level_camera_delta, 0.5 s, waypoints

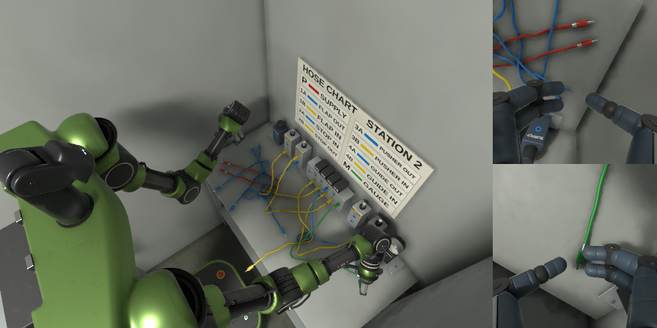R 297 1230 246, 0 100 0, 17 0 98, 18, tips 0 -18 128, 12 17 130, -12 18 130. L -171 1109 819, 0 100 0, -74 0 67, 24, tips 0 21 130, 12 -20 131, -12 -20 131. Base. Camera 1277, -8 85 52, 100 10 0

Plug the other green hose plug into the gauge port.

R516542512500536500505t500497502i500503501m500502501 L500500500500500500501t500500500i500500500m500500500
